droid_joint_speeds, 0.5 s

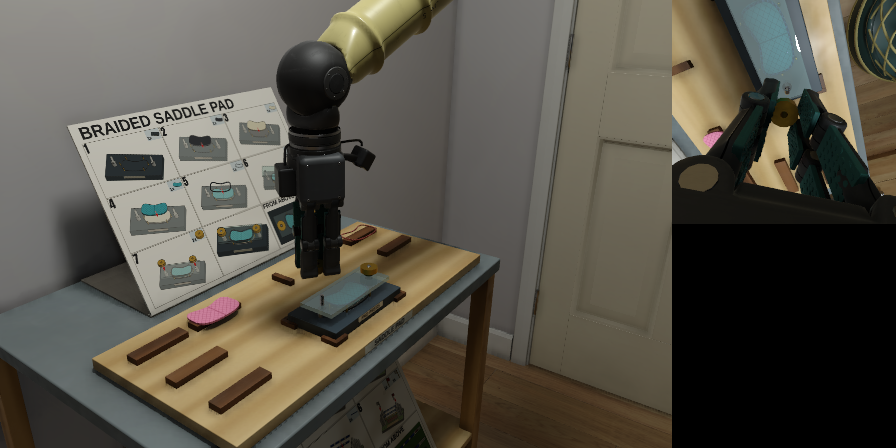R joints 121 52 43 126 93 63 -155, 585 -248 121, 0 -1 -100, -65 76 -1, 21. Torso joints 654. Camera 262 398 460, 39 -84 -37, -91 -41 0

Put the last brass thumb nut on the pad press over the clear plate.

[-0.03, -0.01, -0.01, 0.00, -0.04, -0.02, 0.01, 1.00, 0.000]
